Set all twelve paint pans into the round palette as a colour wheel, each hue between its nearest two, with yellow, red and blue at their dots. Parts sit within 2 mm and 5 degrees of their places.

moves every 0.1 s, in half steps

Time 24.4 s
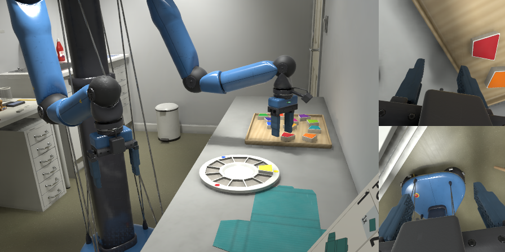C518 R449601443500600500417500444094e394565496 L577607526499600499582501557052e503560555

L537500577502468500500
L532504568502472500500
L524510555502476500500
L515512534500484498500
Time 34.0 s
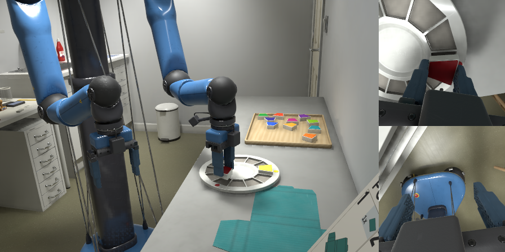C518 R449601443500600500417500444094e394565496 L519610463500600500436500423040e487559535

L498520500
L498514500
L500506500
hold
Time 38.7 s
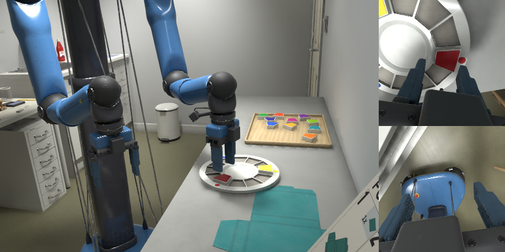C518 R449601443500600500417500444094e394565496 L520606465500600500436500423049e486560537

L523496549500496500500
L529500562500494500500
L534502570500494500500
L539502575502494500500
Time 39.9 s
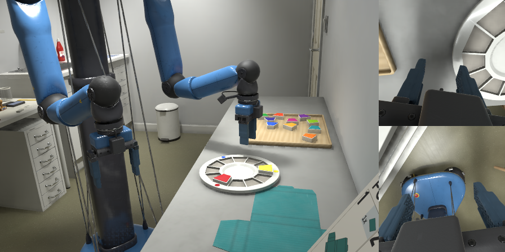C518 R449601443500600500417500444094e394565496 L544606511500600500446500416049e483565559

L538498579500494500500
L540500581502494500500
L542502583502494500500
L542500583502494498500
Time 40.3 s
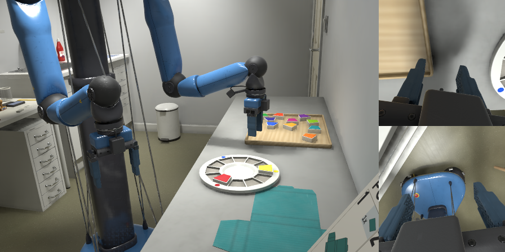C518 R449601443500600500417500444094e394565496 L554606530500600499450499413049e483565562

L540500581502494498500
L540500579502494500500
L540502579500494500500
L540502581500494500500
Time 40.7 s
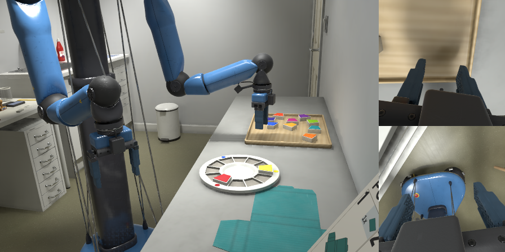C518 R449601443500600500417500444094e394565496 L563607548500600499454499411049e487565564

L540500581502494500500
L540498579502494500500
L537498575502494500500
L531500564502494500500
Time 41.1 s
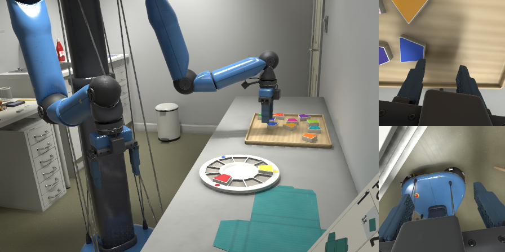C518 R449601443500600500417500444094e394565496 L572607565500600500458500409049e494564567

L526502553
L520506540500496498500
L514510526
L508512515
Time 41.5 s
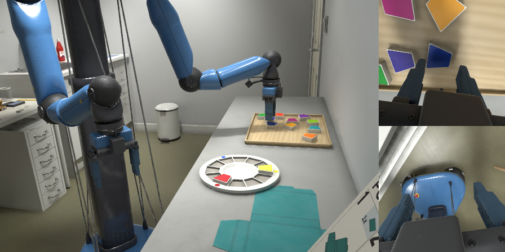C518 R449601443500600500417500444094e394565496 L577608574500600499461499408049e498562569

L503512508502500500500
L500508502
hold
L502500500
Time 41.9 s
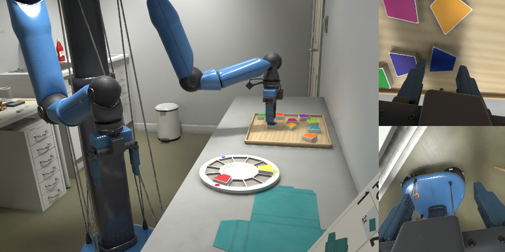C518 R449601443500600500417500444094e394565496 L577610575500600500461500408049e498562569

hold
L500500500
hold
hold
L500504498
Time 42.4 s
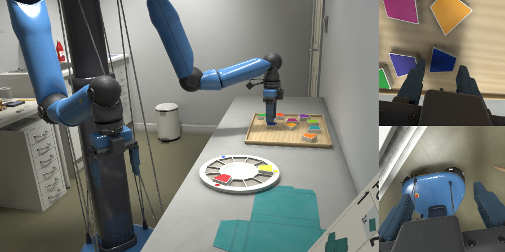C518 R449601443500600500417500444094e394565496 L577610575500600500461500408049e499562569

L501508496
L502512498
L502516500
L500518500
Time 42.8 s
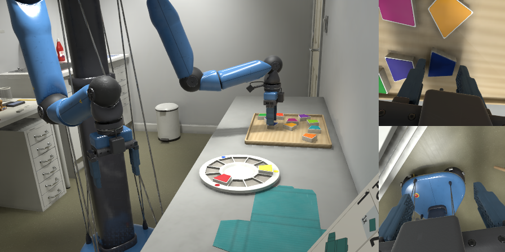C518 R449601443500600500417500444094e394565496 L578613575500600500461500408049e499562569

L500518500
L500514498
L500510498
hold
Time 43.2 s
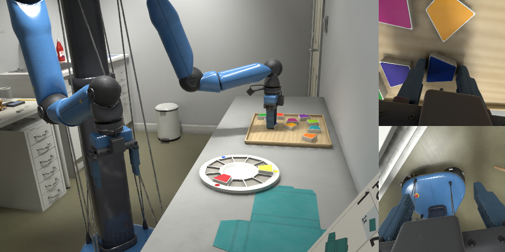C518 R449601443500600500417500444094e394565496 L578616574500600500461500408049e498562569

hold
L498500500500500500486
hold
hold
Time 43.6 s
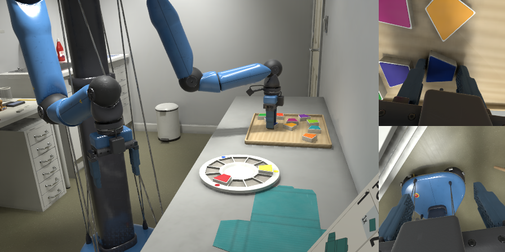C518 R449601443500600500417500444094e394565496 L577616574500600500461500408049e498562569

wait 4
L500498500500500500494
hold
hold
hold
L500498502
L502494502
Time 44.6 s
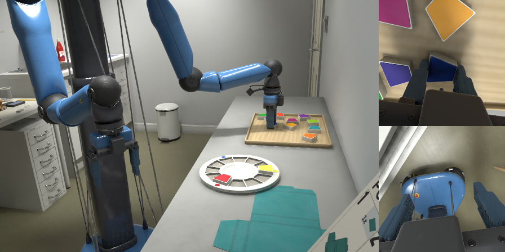C518 R449601443500600500417500444094e394565496 L578616575500600500461500408040e498562569

L502484500
L500474498
L497464496
L495460493
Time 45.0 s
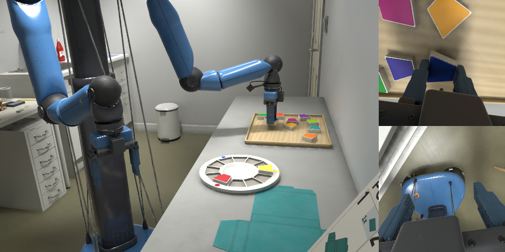C518 R449601443500600500417500444094e394565496 L578611574501600500461500408040e499562569

L488462484500496500500
L480470471500492500500
L469480454500486500500
L461490439500484500500
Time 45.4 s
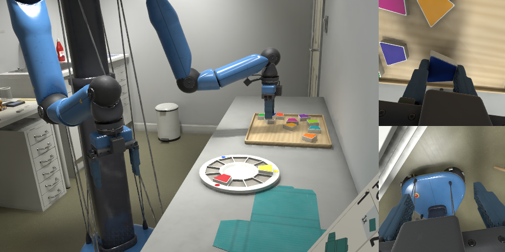C518 R449601443500600500417500444094e394565496 L573604568501600501466501406040e495563567

L456496432498482502500
L454496430498480500500
L451496428498480500500
L451498428500480500500
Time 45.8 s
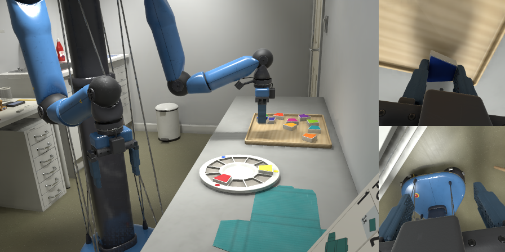C518 R449601443500600500417500444094e394565496 L563603553501600500481501402040e486565565

L453500428500480502500
L453502428498480500500
L453504426498480500500
L453504426498480500500
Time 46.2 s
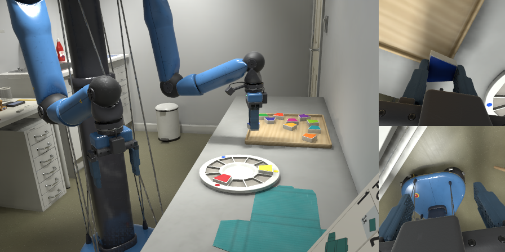C518 R449601443500600500417500444094e394565496 L552604537501600501496501400040e480566564

L453502426498482500500
L451500426498482500500
L451498426498480500500
L451496424498480502500
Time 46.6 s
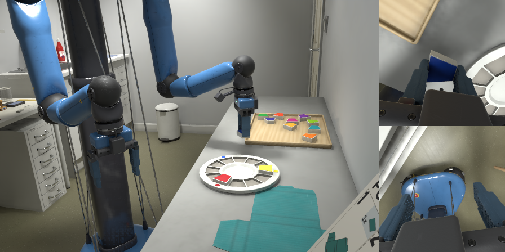C518 R449601443500600500417500444094e394565496 L541604521501600501511500401040e477566564

L451496424500480502500
L453498426500480500500
L456500432498482500500
L461504437498482500500
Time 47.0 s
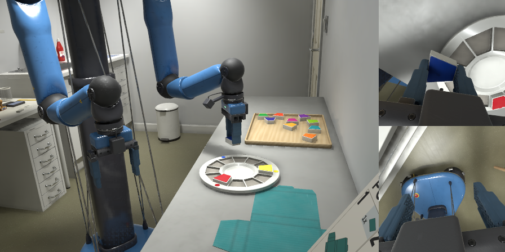C518 R449601443500600500417500444094e394565496 L530604505501600501525501403040e477566561

L469512450498486500500
L476518463498490500500
L487524478
L495526491
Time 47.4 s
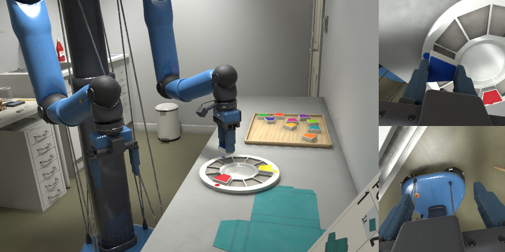C518 R449601443500600500417500444094e394565496 L524608497501600500533500406040e478566559

L498526498
L500522500500498500500
L500512500
L500506500500500500500
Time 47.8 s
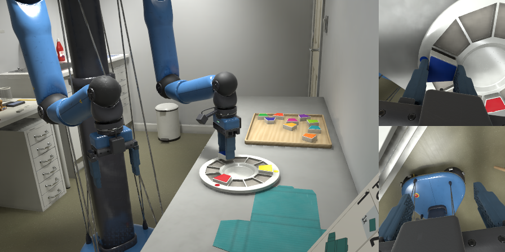C518 R449601443500600500417500444094e394565496 L524612496500600500534500406040e477566560

hold
hold
L500498500
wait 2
L500500500
L500502500
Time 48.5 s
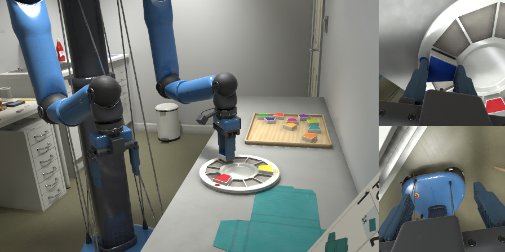C518 R449601443500600500417500444094e394565496 L524613496500600500534500406040e477566560

L500504498
L500504498
L500504500
L500502500
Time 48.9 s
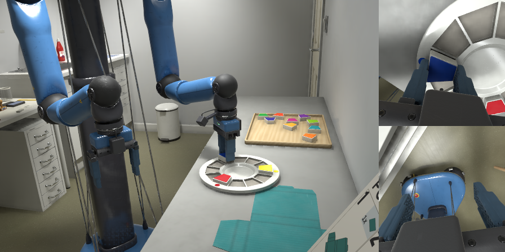C518 R449601443500600500417500444094e394565496 L524614496500600501534500406040e477566560

hold
L500500500
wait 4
L500500502
hold
L500502502
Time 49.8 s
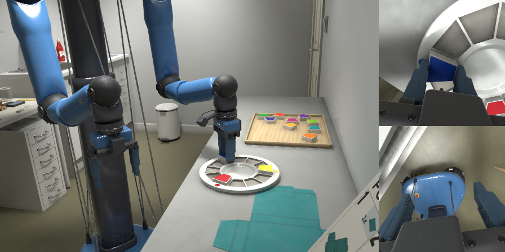C518 R449601443500600500417500444094e394565496 L524614496500600500534500406040e477566560

L500504500
L500506500
L500504500
L500506500
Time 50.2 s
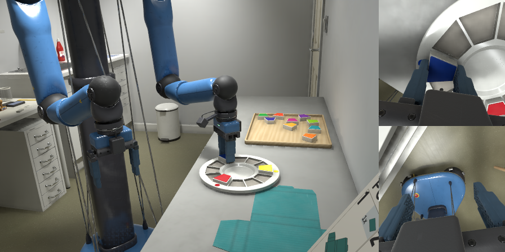C518 R449601443500600500417500444094e394565496 L524615496500600500534500406040e477566560

L500506500
L500504500
L500502500
hold
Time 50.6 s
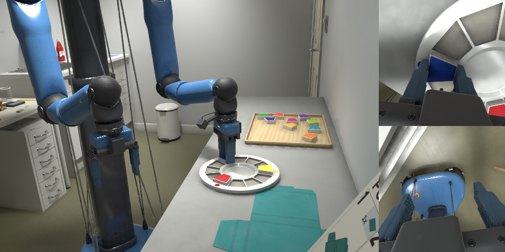C518 R449601443500600500417500444094e394565496 L524616496500600500534500406040e477566560

hold
L500500500500500500514
L500500500500500500509
hold
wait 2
